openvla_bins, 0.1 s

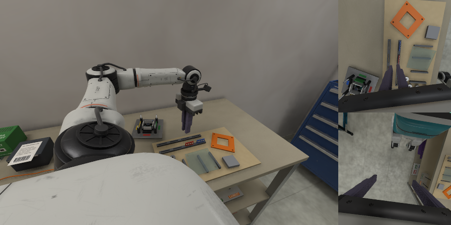R 319 202 32, 0 84 54, -34 -51 79, 128. L 79 78 673, -1 84 54, 50 47 -72, 14. Base. Head 70 33. Camera 1392, 0 -84 -54

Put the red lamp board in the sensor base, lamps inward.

128 128 128 128 128 128 255 132 140 133 129 140 134 28 128 128 128 128 128
